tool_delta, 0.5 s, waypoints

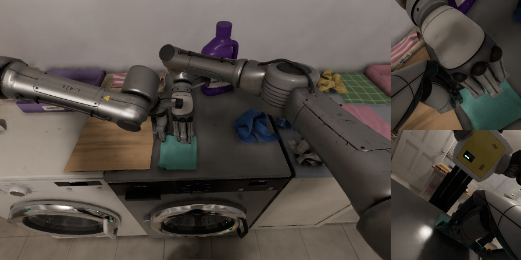R -27 493 393, 0 94 -35, 0 -35 -94, 0, tips 18 46 133, 25 61 135, 7 60 135, -11 55 131. L -108 493 394, 0 94 -34, 0 -34 -94, 0, tips 18 -47 133, 26 -62 136, 6 -59 135, -11 -55 131. Base. Head 0 49. Camera 549, 0 76 66, 100 0 0

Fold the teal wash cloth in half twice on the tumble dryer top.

R501485505501500500500t501515494i498489496m500494497r500500500 L500485507496500500500t501485494i497513495m500505498r500500500 B500500500
